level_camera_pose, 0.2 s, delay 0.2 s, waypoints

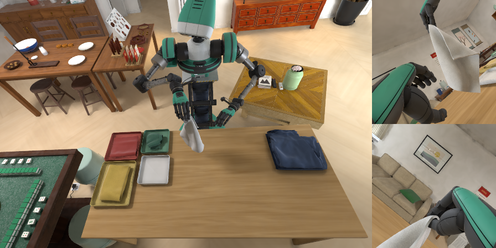R -58 700 587, 14 81 -57, 19 -59 -79, 0, tips 15 37 125, 20 51 126, 4 49 127, -12 47 122, -28 49 110. L 124 936 710, -51 57 -64, 36 82 45, 60, tips 15 -9 124, 21 -84 125, 4 -84 125, -12 -85 121, -27 -87 109. Base. Camera 1108, -7 79 61, 100 9 0
R486675397514581443519441421000t500500500i500500500m500500500r500500500l500500500 L531734427449557436536582545060t500500500i500500500m500500500r500500500l500500500 B500500500

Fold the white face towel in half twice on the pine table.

R485675397513581443518441421000t503525490i500488496m500493496r500501500l500501500 L531734428449558436536582545058t500497500i500501500m500501500l500502500
